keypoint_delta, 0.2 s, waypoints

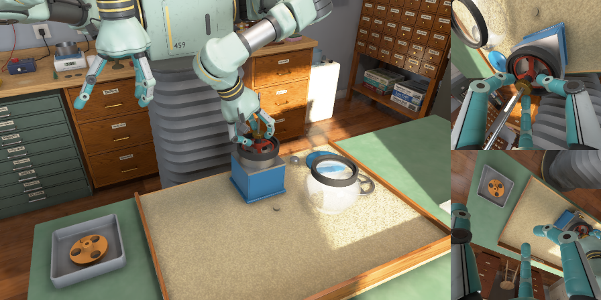R -186 257 595, 0 100 0, 92 0 39, 82, tips 0 -101 137, 20 12 146, -20 11 146. L 66 426 727, 39 88 25, -74 47 -48, 42, tips 0 29 146, 25 -15 146, -25 -14 146. Base. Camera 1393, -2 55 84, 100 3 0

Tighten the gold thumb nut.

R500500500505500502496500498t500500500i500500500m500499499 L522500479482498523439503552t500500500i500500500m500500500 B500500500
